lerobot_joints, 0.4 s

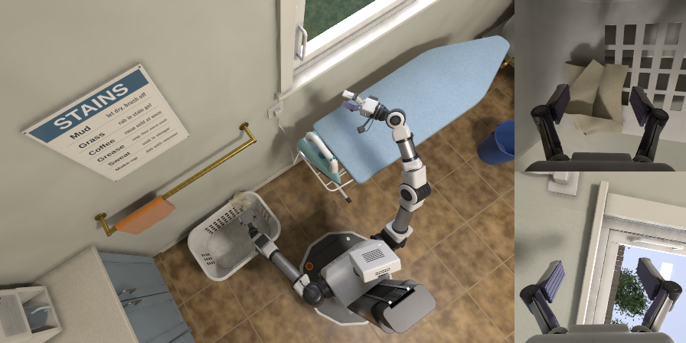R joints 163 12 45 41 -47 -148, 659 -276 1163, 89 46 -7, -3 21 98, 96. L joints 74 10 66 160 -63 5, 687 311 148, 93 -13 -36, 14 99 0, 82. Torso joints 155. Camera 257 305 2252, 30 -11 -95, -55 -83 -8
{"right_j1.pos": 163.4, "right_j2.pos": 11.9, "right_j3.pos": 44.9, "right_j4.pos": 41.4, "right_j5.pos": -47.2, "right_j6.pos": -147.9, "right_grip.pos": 100, "left_j1.pos": 73.7, "left_j2.pos": 10.0, "left_j3.pos": 66.3, "left_j4.pos": 160.3, "left_j5.pos": -63.0, "left_j6.pos": 5.3, "left_grip.pos": 85, "t1.pos": 155.0}

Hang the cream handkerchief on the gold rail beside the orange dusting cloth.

{"right_j1.pos": 163.5, "right_j2.pos": 11.9, "right_j3.pos": 45.0, "right_j4.pos": 41.4, "right_j5.pos": -47.2, "right_j6.pos": -148.0, "right_grip.pos": 100, "left_j1.pos": 72.3, "left_j2.pos": 9.2, "left_j3.pos": 64.4, "left_j4.pos": 161.3, "left_j5.pos": -63.1, "left_j6.pos": 5.5, "left_grip.pos": 85, "t1.pos": 155.0}
